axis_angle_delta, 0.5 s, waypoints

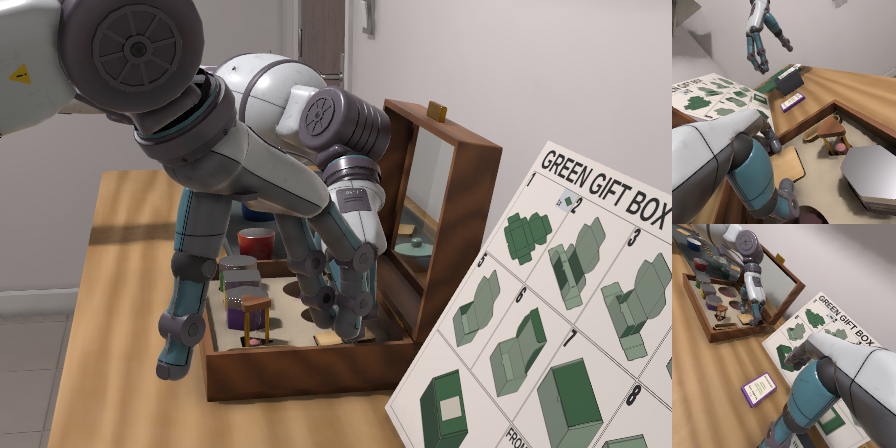R 647 -565 165, 0 0 -100, 85 53 0, 119, tips 21 -14 152, 30 130 154, 6 130 155. L 771 -259 36, 0 -16 -99, 1 99 -16, 30, tips 24 -24 136, 24 -93 138, 9 -56 79. Base. Camera 582 -1235 423, 17 95 -26, 98 -17 1

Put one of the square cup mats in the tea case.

right thumb: 0.0 0.0 0.0; index: 0.0 0.0 0.0; middle: 0.0 0.0 0.0
left position: 0.0 0.0 0.0; gripper: 3.3; thumb: -0.2 0.2 0.4; index: -0.1 -0.2 0.4; middle: 0.0 0.1 0.3
